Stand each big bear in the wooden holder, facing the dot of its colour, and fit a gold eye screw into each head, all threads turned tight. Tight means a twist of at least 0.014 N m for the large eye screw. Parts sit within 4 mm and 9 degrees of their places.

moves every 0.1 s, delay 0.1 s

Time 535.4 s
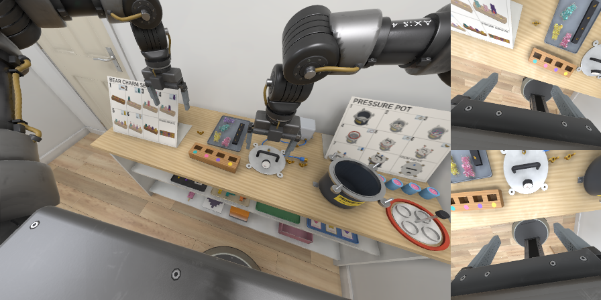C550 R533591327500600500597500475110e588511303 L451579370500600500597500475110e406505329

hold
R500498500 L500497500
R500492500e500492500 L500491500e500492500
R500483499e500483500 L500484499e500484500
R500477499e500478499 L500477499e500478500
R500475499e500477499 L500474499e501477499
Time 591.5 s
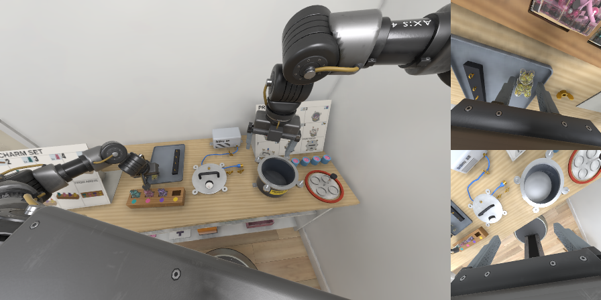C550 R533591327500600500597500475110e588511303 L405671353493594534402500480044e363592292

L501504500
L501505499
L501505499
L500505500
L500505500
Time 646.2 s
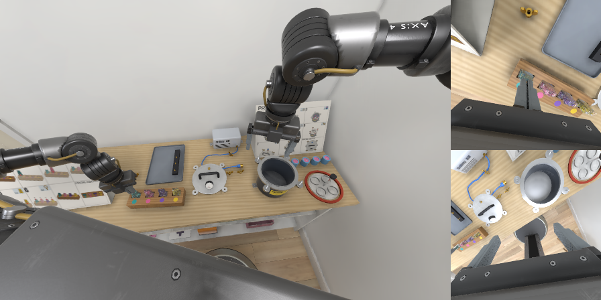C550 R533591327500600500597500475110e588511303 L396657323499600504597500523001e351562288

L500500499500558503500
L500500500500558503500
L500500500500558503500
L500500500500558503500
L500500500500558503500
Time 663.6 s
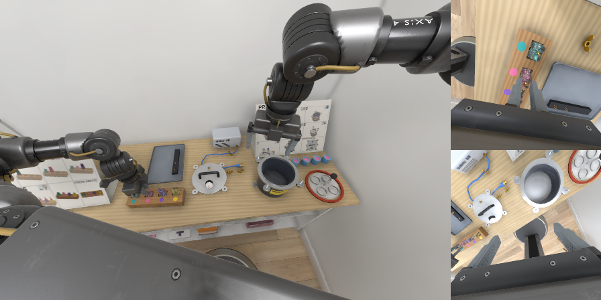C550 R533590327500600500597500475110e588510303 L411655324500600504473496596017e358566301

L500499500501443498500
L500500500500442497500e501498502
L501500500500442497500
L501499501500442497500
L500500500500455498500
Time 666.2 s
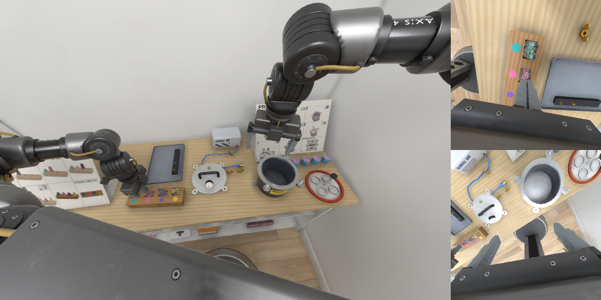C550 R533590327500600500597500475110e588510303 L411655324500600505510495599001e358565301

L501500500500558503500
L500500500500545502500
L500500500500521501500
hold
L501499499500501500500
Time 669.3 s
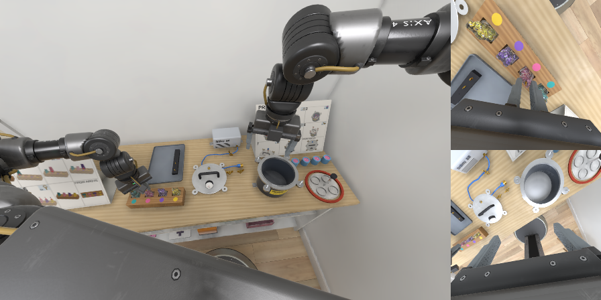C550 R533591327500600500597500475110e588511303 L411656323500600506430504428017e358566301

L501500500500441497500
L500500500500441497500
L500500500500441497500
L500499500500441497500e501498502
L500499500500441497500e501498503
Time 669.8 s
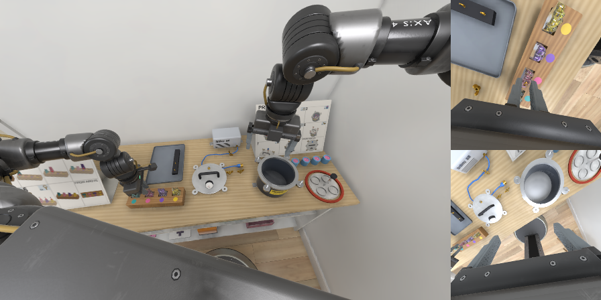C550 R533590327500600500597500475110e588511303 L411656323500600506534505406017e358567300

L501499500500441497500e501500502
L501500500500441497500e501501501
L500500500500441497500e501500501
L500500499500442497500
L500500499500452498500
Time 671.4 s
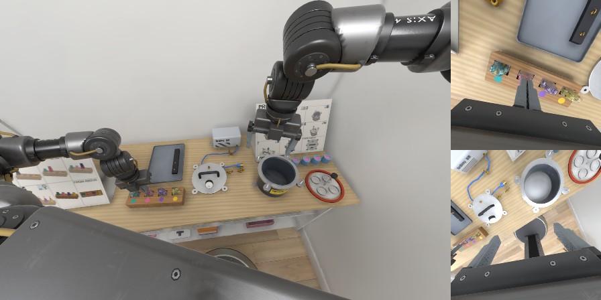C550 R533589327500600500597500475110e588510302 L412655324499600505598500520001e358566302

L500499499500511500500
L500500500500534502500
L500500500500552503500
L500499500500558503500
L500499500500559503500
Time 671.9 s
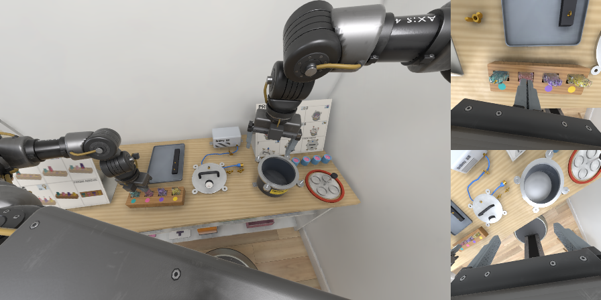C550 R533589327500600500597500475110e588510302 L412655324499600505597502476001e358566301

L501500500500558503500
L501500500500559503500e501497501
L500500500500560503500
L500500500500559503500
L500500500500559503500
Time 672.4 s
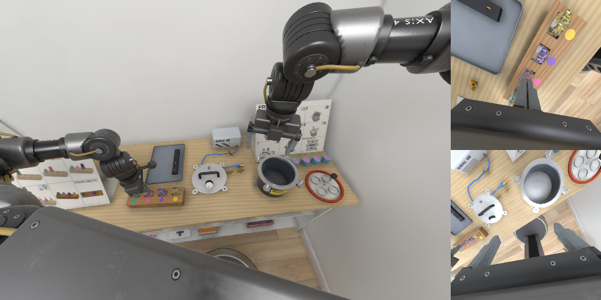C550 R533590327500600500597500475110e588510303 L411655324500600506522506403001e358566301

L500499500500558503500
L500500499500559503500
L501500499500559503500
L501500500500559503500
L500500500500559503500e501497502
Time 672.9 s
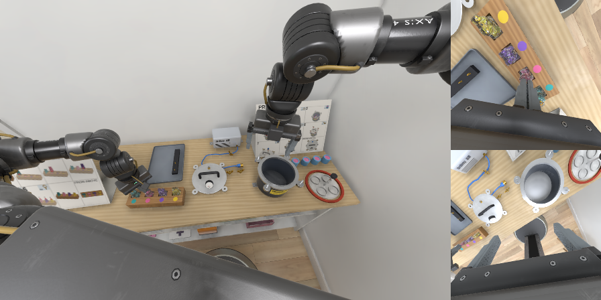C550 R533590327500600500597500475110e588510303 L411655323501600505423504437001e358566301

L500499500500559503500
L500499500500559503500
L500500500500559503500
L500500500500559503500
L500500500500558503500
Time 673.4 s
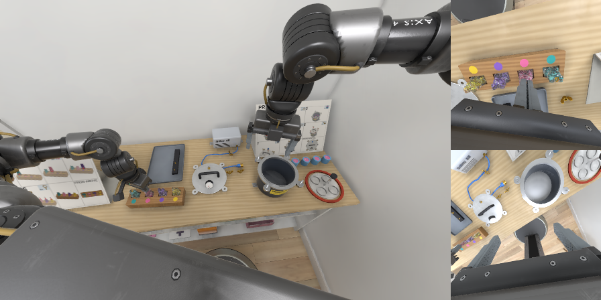C550 R533590327500600500597500475110e588510303 L411655324500600505405499531001e358566301

L500500499500559503500
L500500499500559503500
L500500500500559503500e500497501
L500500500500558503500
L500500500500559503500
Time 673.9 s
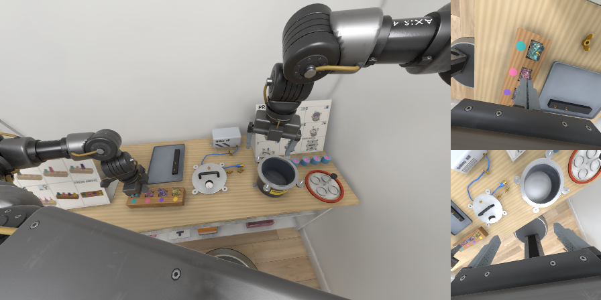C550 R533590327500600500597500475110e588510303 L411656324499600505496495600001e359566302

L500500500499559503500
L500499500499547502500
L500499500500525501500
hold
hold
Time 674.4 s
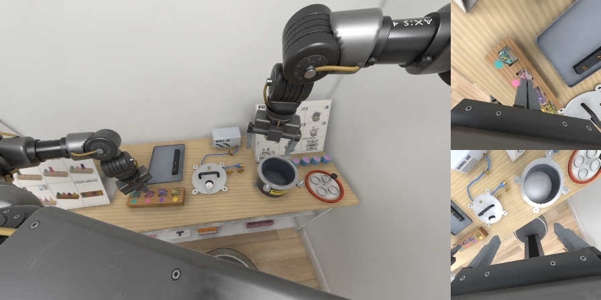C550 R533590327500600500597500475110e588510303 L411656324499600505574497567001e358566301

L500500500500499500516
hold
hold
hold
L500500500500497500500
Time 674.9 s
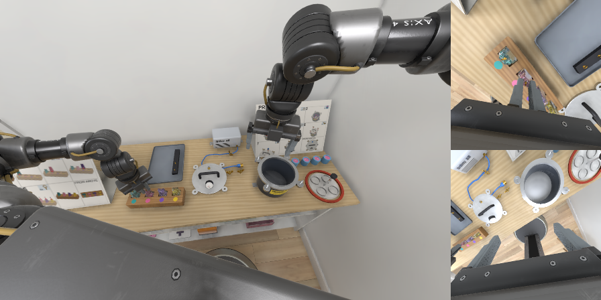C550 R533590327500600500597500475110e588510303 L411656324499600505574497567017e358566301

L500500500500478499500
L500500500500456498500
L500500500500444497500
L501499500500441497500e500498501
L500499499500441497500e500497501
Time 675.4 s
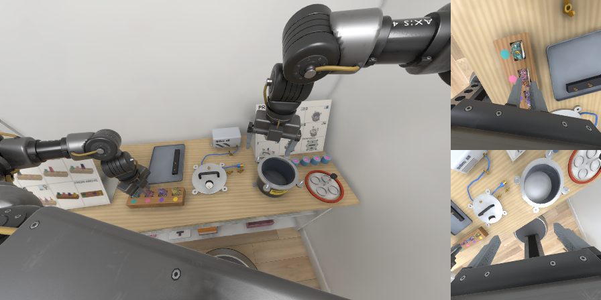C550 R533590327500600500597500475110e588510303 L411656324500600504528496596017e358566301

L501499500501441497500e499498500
L501500500500441497500
L500500500500441497500
L500500500500441497500
L500499500501441497500
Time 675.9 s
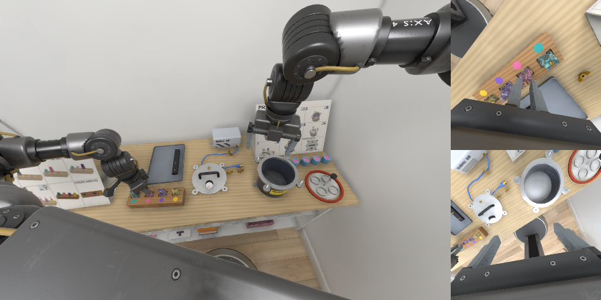C550 R533590327500600500597500475110e588511303 L411656324500600504427497568017e358566301

L500500500500441497500
L500500499500441497500
L500500499500441497500
L500500500500442497500e500498501
L500500500500441497500e501497502
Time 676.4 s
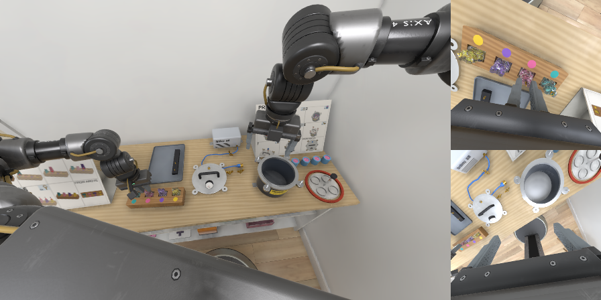C550 R533590327500600500597500475110e588511303 L411656324501600505406502465017e358566301

L501499500500441497500
L500499500500441497500
L500500500500441497500
L500500500500442497500
L500500500500441497500
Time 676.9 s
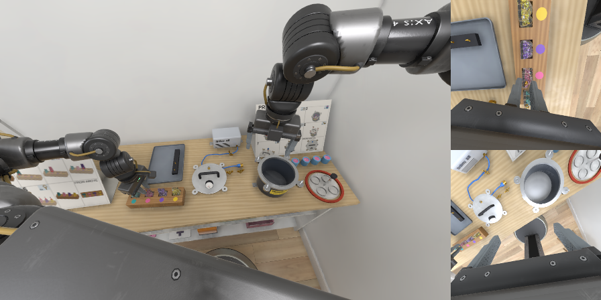C550 R533590327500600500597500475110e588510303 L411655324500600506490506401017e358566301

L500500499500440497500
L500499499500441497500
L500499500500441497500e501498502
L500500500500441497500
L500500500500441497500
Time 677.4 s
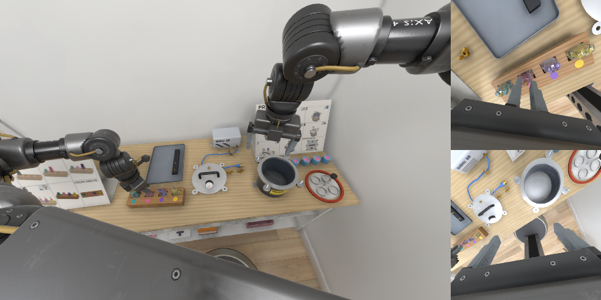C550 R533590327500600500597500475110e588510303 L411655324499600506578504437017e358566301

L500499500500444497500
L500499500500463498500
L500500499500486499500
L500500499500497500500
hold
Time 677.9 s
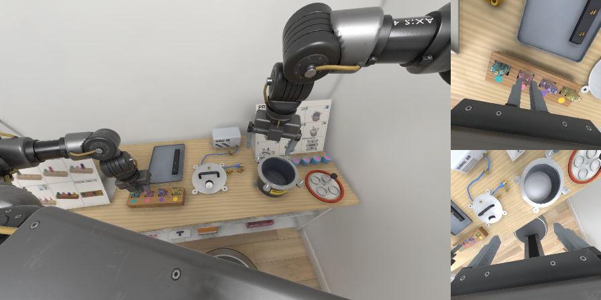C550 R533590327500600500597500475110e588510303 L411655324499600505598500520017e358566301

hold
L500500500500501500483
hold
hold
hold
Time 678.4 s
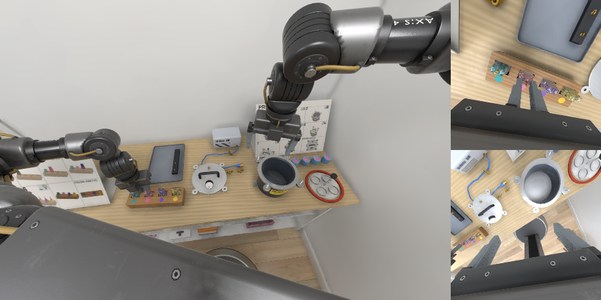C550 R533590327500600500597500475110e588510303 L411655324499600505598500520009e358566301

hold
hold
L500500500500502500500
L501500500500522501500
L501500500500545503500
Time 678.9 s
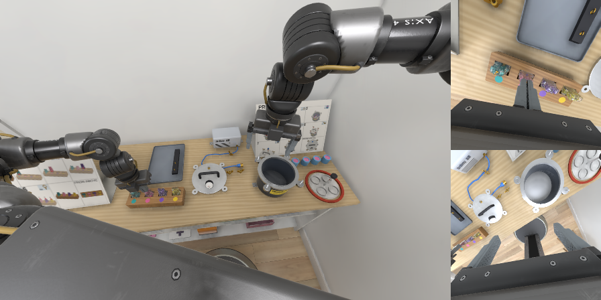C550 R533590327500600500597500475110e588510303 L411655324499600505599500515001e358566301

L500500500500556503500
L500500500500558503500e500497501
L500500500500559503500
L500500500500559503500
L500500500500559503500
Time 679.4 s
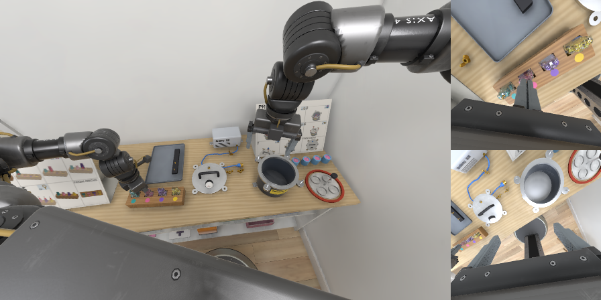C550 R533589327500600500597500475110e588510302 L411655324499600506562505422001e358565301

L501500500500559503500
L501500500500559504500
L501500500500559504500
L500500500500559503500
L500500500500559503500e500497500
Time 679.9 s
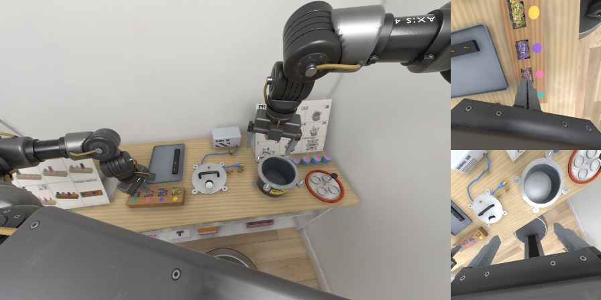C550 R533590327500600500597500475110e588510302 L411655324500600506458505409001e358566301

L500500500500559503500e500496501
L500500500500560503500
L500500500500559503500
L500500500500559503500
L500500499500559503500
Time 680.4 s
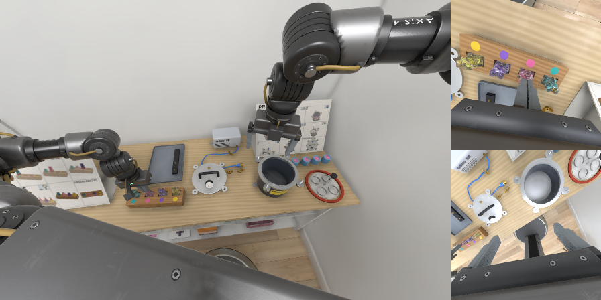C550 R533590327500600500597500475110e588510303 L411655324500600505400501498001e358565301

L500500499500559503500
L500500500500559503500
L500500500500558503500
L500500500500558503500e501498502
L500500500500559503500e501497502
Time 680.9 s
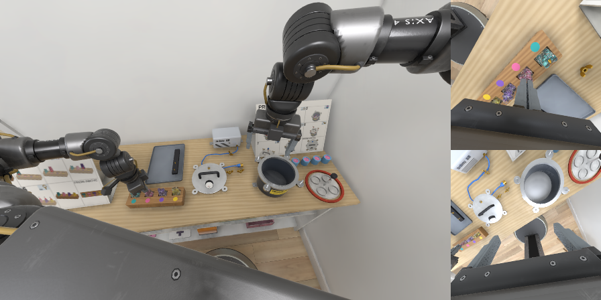C550 R533590327500600500597500475110e588510303 L411655324500600505453496588001e358566301

L500501500500559503500
L500501500500559503500
L500501500500559503500
L500501500500556503500
L500501500500536502500
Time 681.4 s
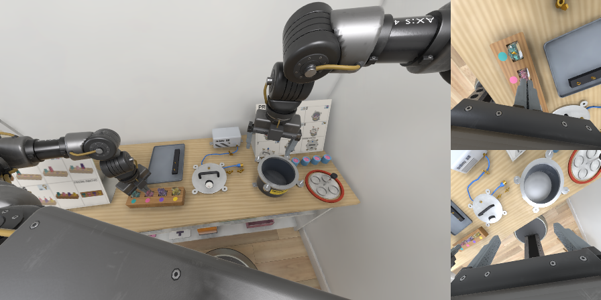C550 R533590327500600500597500475110e588510303 L411655324500600505549496587001e358565301

L500501500500513501500
hold
L500501500500500500500
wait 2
L500501500500499500516
hold
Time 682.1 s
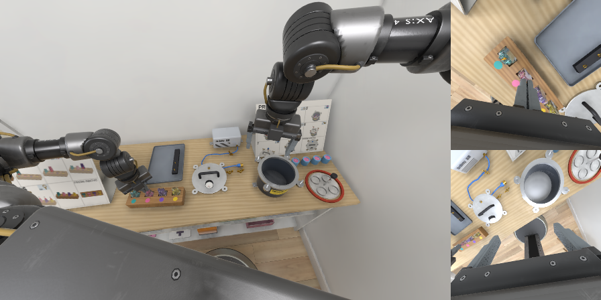C550 R533590327500600500597500475110e588510303 L411655324499600505575497566001e358565301

hold
hold
L500500500500497500500
L500499500500478499500
L500499500500455498500
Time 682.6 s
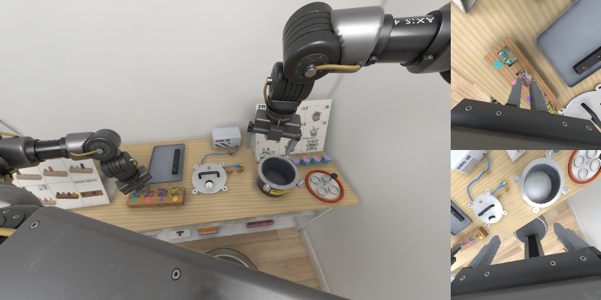C550 R533590327500600500597500475110e588510303 L411655324499600505571497571017e358566301

L500500499500443497500
L500500499500441497500e500497501
L500499500500441497500
L500499501500441497500
L500500500500441497500
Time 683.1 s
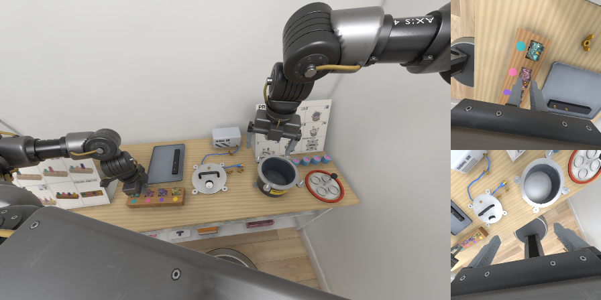C550 R533590327500600500597500475110e588510303 L411655324500600504473496596017e358565302

L500500500501441497500
L500500500501441497500
L500500499500442497500
L500499500500442497500
L501500500500441497500e500498501
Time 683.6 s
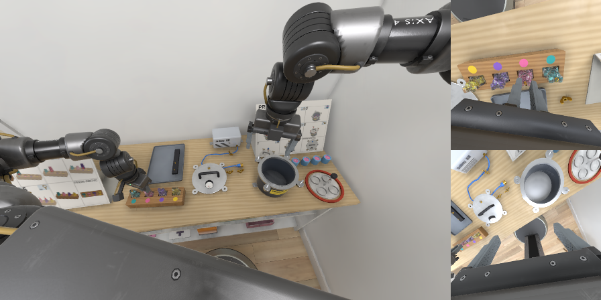C550 R533590327500600500597500475110e588510303 L411655324500600505402499520017e358566301

L501500500500441497500e500497501
L500500500500441497500e500499501
L500500500500440497500
L500500500500441497500
L500499500500442497500
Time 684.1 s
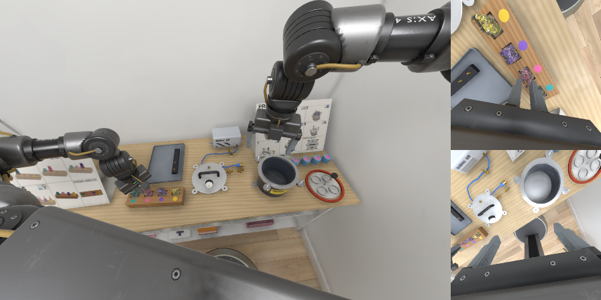C550 R533589327500600500597500475110e588510302 L411654324500600506439505421017e358565301

L501500500500441497500
L501500500500441497500
L500500500500441497500
L500500500500441497500
L500500499500441497500e501498501
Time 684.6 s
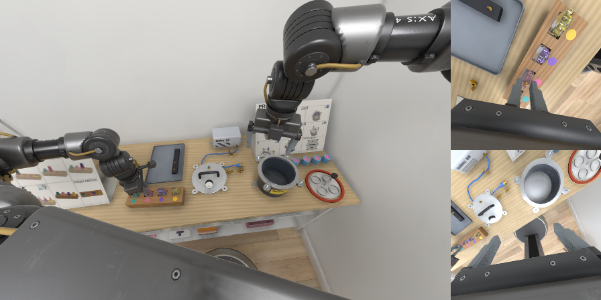C550 R533589327500600500597500475110e588510302 L411655324500600506544505410017e358566301

L500500499500442497500e501497502
L500500500500442497500
L500500500500441497500
L500499500500443497500
L500499500500463498500
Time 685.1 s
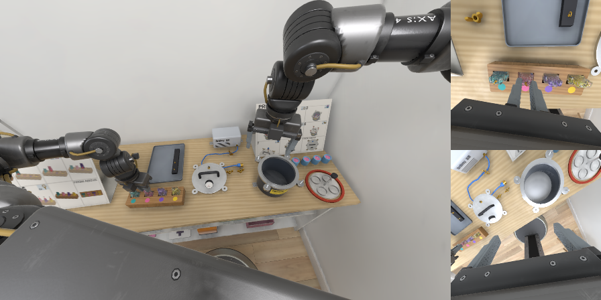C550 R533589327500600500597500475110e588510302 L411655324499600505600501498017e358565301

L500500500500486499500
L500500500
hold
L500499500500500500483
hold
hold
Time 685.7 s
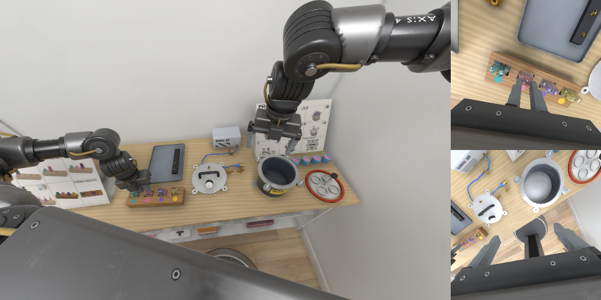C550 R533589327500600500597500475110e588510302 L411655324499600505598500521017e358565301

hold
L500499500500503500500
L500500500500523502500
L501500500500545503500
L501500500500556503500
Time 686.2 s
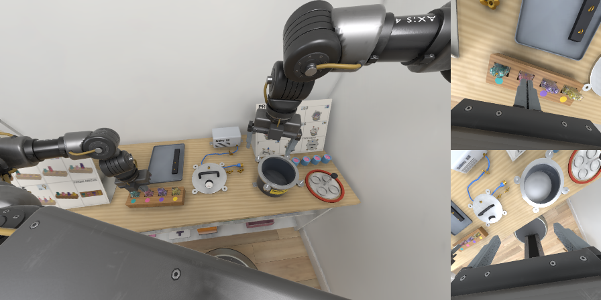C550 R533589327500600500597500475110e588510302 L411655324499600505600501507001e358566301

L500500500500559503500
L499500499500559503500e500496500
L500500499500559503500
L500500500500559503500
L500500500500559503500
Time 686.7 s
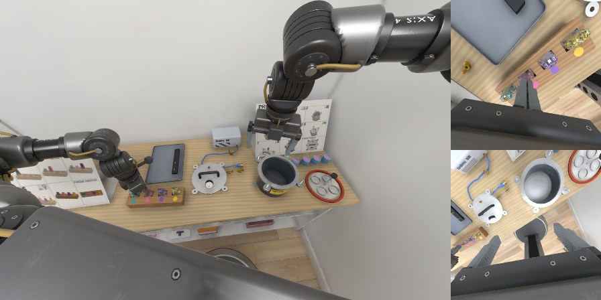C550 R533589327500600500597500475110e588510302 L411655324500600506553505415001e358565301

L500500500500559503500
L500500500500559504500
L500500500500559504500
L501500500500559503500
L500500500500559503500
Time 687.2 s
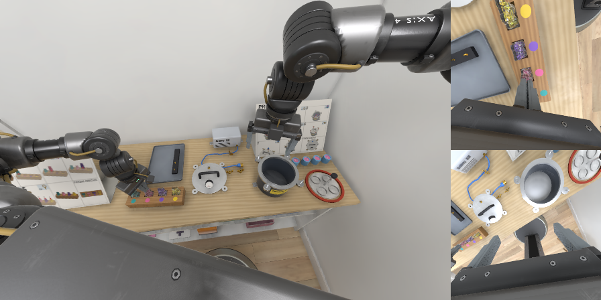C550 R533589327500600500597500475110e588510303 L411655324500600506447505415001e358566301

L500500499500558503500e500497501
L500500499500558503500e501496501
L501500500500559503500
L501500500500559503500
L500500500500559503500
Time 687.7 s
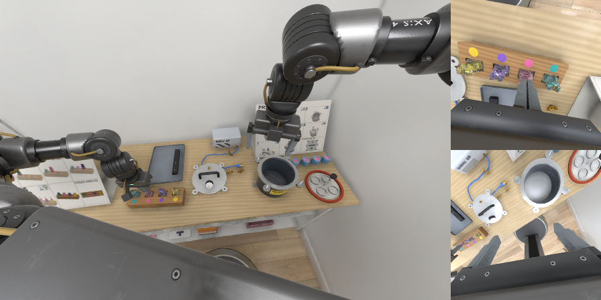C550 R533591327500600500597500475110e588511303 L411656324500600505400500508001e358566301

L500500500500559503500
L500500500500559503500
L500500500500559503500
L500500500500559503500
L500500500500559503500e500497501
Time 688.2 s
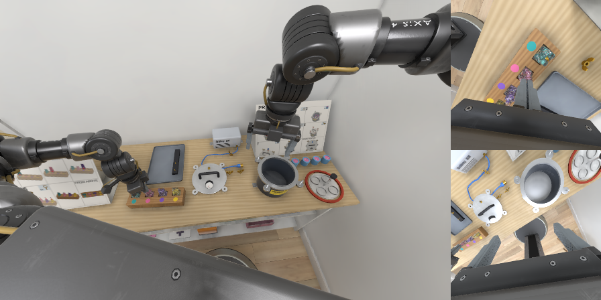C550 R533591327500600500597500475110e588511303 L411656324500600505463496593001e359567301

L500500500500559503500
L500500500500559503500
L500500500499556503500
L500500500499536502500
L501500500500514500500
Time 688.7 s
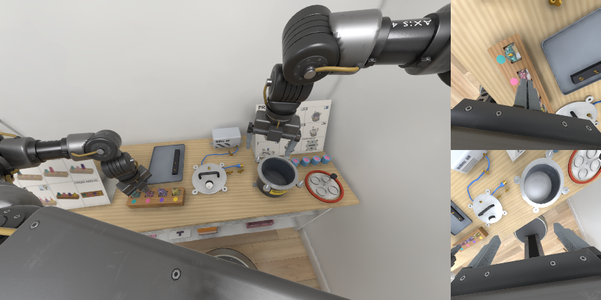C550 R533591327500600500597500475110e588511303 L411656324499600505566497575001e359566302

hold
hold
L500500500500499500516
hold
hold
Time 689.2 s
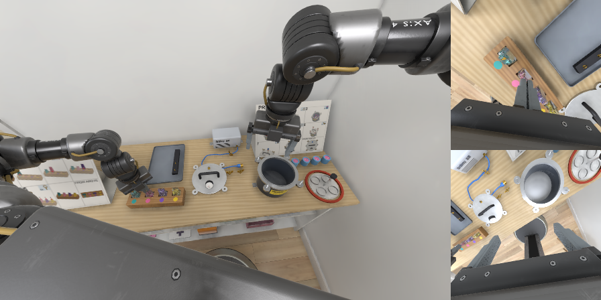C550 R533591327500600500597500475110e588511303 L412656324499600505574497567002e358566301

hold
L500499499500498500500
L500499499500478499500
L500500500500455498500
L500500500500443497500
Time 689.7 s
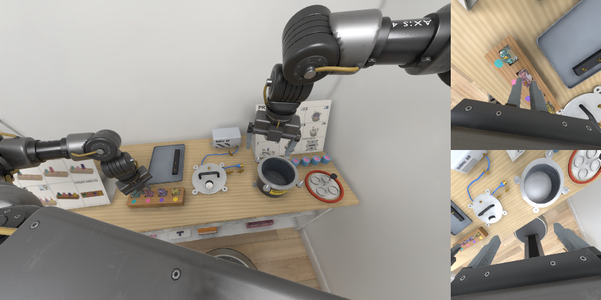C550 R533591327500600500597500475110e588511303 L411656324499600505565497576017e358566301

L501500500500441497500
L500500499500441497500e500498501
L500500499500441497500e499497501
L500499500501441497500
L500499500500442497500
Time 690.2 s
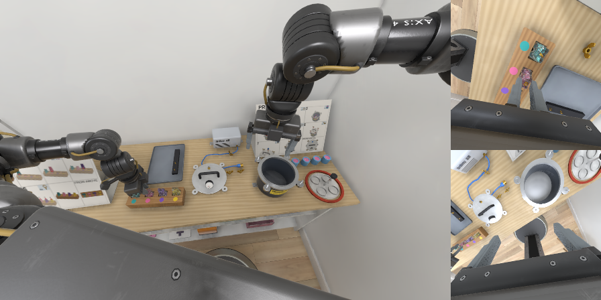C550 R533590327500600500597500475110e588510303 L411655324500600504463496593017e358565302

L500499500500440497500
L501500500500441497500
L501500500500441497500
L500500500500441497500
L500500500500442497500
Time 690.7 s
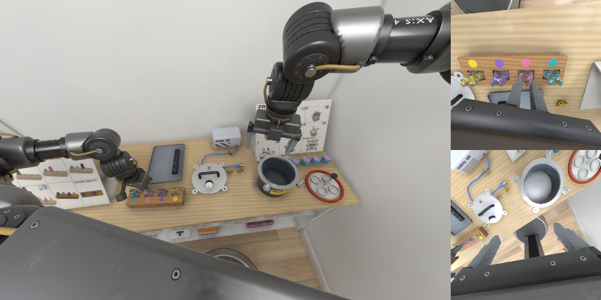C550 R533590327500600500597500475110e588510303 L411655324501600505400500508017e358566301

L499500500500442497500e500497500
L499500500500442497500e500497500
L500500500500441497500e500499500
L500500499500441498500e501501502
L500500500500441498500
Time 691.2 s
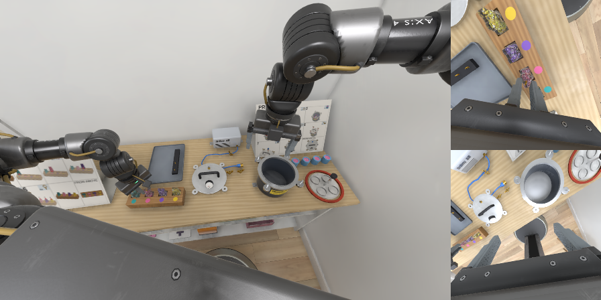C550 R533590327500600500597500475110e588510303 L411656324501600506448505415017e358566301

L501500500500441497500
L501500500500441497500
L500500500500442497500
L500500500501441497500
L500500499500441497500
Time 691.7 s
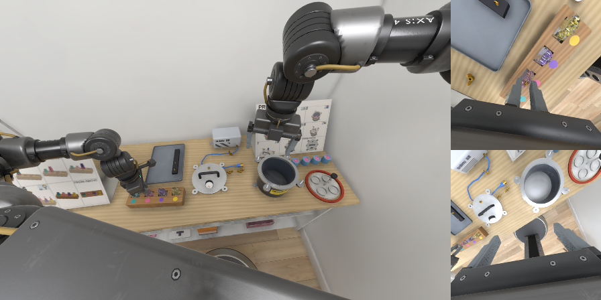C550 R533590327500600500597500475110e588510303 L412655324499600505553505416017e358566301

L500500499500441497500
L500499500500442497500e500497501
L501499500500444497500e500497502
L500500500500463498500
L500500499500486499500
